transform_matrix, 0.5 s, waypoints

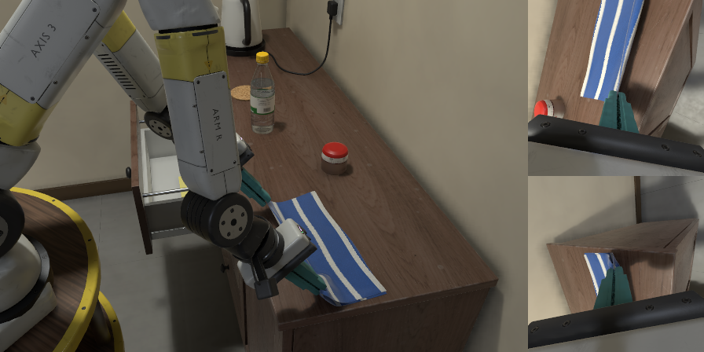R 401 -500 271, 49 -37 -79, -63 48 -61, 2. L 549 -305 273, 35 -52 -78, -63 48 -61, 2. Camera -87 -698 884, 68 42 -60, 52 -85 0
right matrix: -0.607 -0.629 0.486 0.401 -0.795 0.480 -0.372 -0.500 0.001 -0.612 -0.791 0.271; gripper: 0.002
left matrix: -0.693 -0.628 0.354 0.549 -0.703 0.483 -0.522 -0.305 0.157 -0.611 -0.776 0.273; gripper: 0.002

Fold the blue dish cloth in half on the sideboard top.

right matrix: -0.607 -0.629 0.485 0.398 -0.795 0.480 -0.372 -0.498 0.001 -0.611 -0.791 0.278; gripper: 0.030
left matrix: -0.693 -0.628 0.354 0.546 -0.703 0.481 -0.524 -0.300 0.159 -0.612 -0.775 0.279; gripper: 0.029
